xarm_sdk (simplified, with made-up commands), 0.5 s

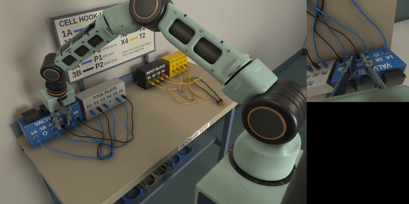R 693 219 64, 33 -1 -94, 0 100 -1, 25. Base. Camera -83 446 620, 61 -56 -55, -69 -72 -4
arm.set_servo_cartesian([692.8, 219.1, 63.7, -179.7, 19.4, 179.8])
arm.set_gripper_position(154)
base.move(0.0, 0.0, 0.0)

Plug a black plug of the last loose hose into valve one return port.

arm.set_servo_cartesian([646.2, 143.5, 107.7, -179.4, 19.9, 189.4])
arm.set_gripper_position(172)
